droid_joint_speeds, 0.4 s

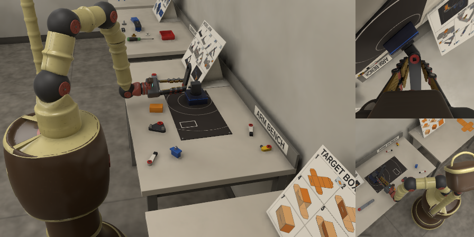R joints -51 29 56 85 -129 84 26, 595 354 105, 100 0 0, 0 83 56, 37. Torso joints 220. Base. Camera 249 -1201 901, 17 83 -53, 98 -21 0

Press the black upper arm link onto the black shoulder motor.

[0.01, 0.00, 0.00, 0.00, -0.01, 0.00, 0.00, 1.00, 0.000, 0.000, 0.000, 0.000]
